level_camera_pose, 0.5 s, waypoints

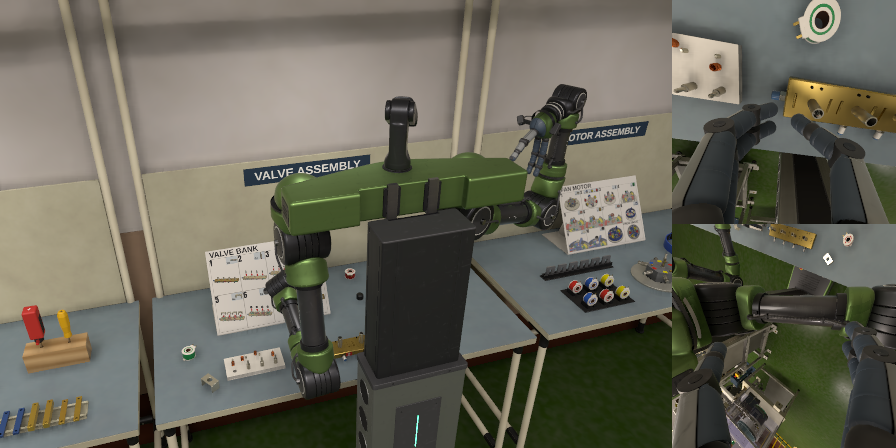R 527 596 1444, -42 85 -32, 63 53 57, 126, tips 0 -75 146, 12 74 147, -12 74 147. L -107 1197 1416, -1 100 -1, 93 1 36, 15, tips 0 16 146, 12 -15 147, -12 -16 147. Base. Camera 2111, 0 48 88, 100 0 0
R632649611458585468563553557126t500500500i500500500m500500500 L473799604499600499593501536015t500500500i500500500m500500500 B500500500

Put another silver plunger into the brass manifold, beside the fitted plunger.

L449804596500600500588500547015
